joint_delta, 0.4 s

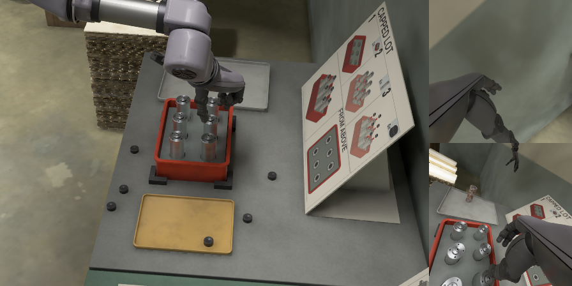R joints -11 37 96 70 -66 -66, 362 -382 964, 0 0 -100, 50 87 0, 46, tips 15 16 124, 23 77 126, 5 77 125, -11 40 66, -27 37 59. L joints 21 19 73 22 -58 -7, 593 425 1036, 0 0 -100, -100 0 0, 96, tips 15 12 123, 26 -105 124, 5 -106 125, -16 -106 122, -40 -102 103. Torso joints 705. Base. Camera 476 -1309 1751, -9 72 -69, 99 15 4

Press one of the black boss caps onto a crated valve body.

R501500500500500500501t500499501i500500500m500500500r500500500l500501500 L501500499500500500500 B507485507
